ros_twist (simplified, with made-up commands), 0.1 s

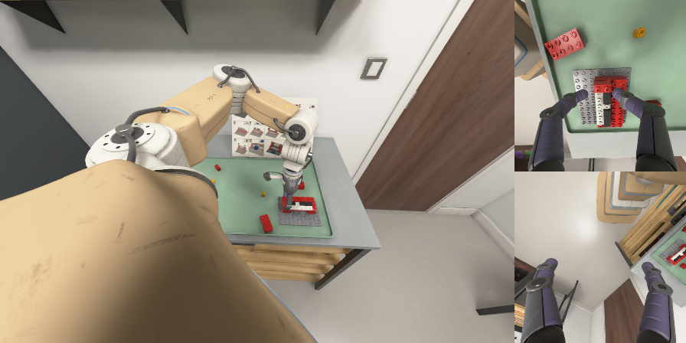R 282 -200 420, 0 0 -100, 0 100 0, 126, tips 0 -74 146, 0 74 147. L 346 321 82, 0 0 -100, 57 82 0, 37, tips 0 27 146, 0 -26 147. Base. Head 58 46. Camera 60 69 614, 37 59 -72, 84 -54 0

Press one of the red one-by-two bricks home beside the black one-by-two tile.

right_twist: {linear: {x: 0.000, y: 0.000, z: 0.000}, angular: {x: 0.00, y: 0.00, z: 0.00}}
right_gripper: {position: 0.126}
right_thumb: {thumb_x: 0.000, thumb_y: 0.000, thumb_z: 0.000}
right_index: {index_x: 0.000, index_y: 0.000, index_z: 0.000}
left_twist: {linear: {x: -0.032, y: -0.056, z: 0.000}, angular: {x: 0.00, y: 0.00, z: 0.00}}
left_gripper: {position: 0.038}
left_thumb: {thumb_x: 0.000, thumb_y: 0.000, thumb_z: 0.000}
left_index: {index_x: 0.000, index_y: 0.000, index_z: 0.000}
cmd_vel: {linear: {x: 0.000, y: 0.000}, angular: {z: 0.00}}
head: {pan: 0.00, tilt: 0.00}
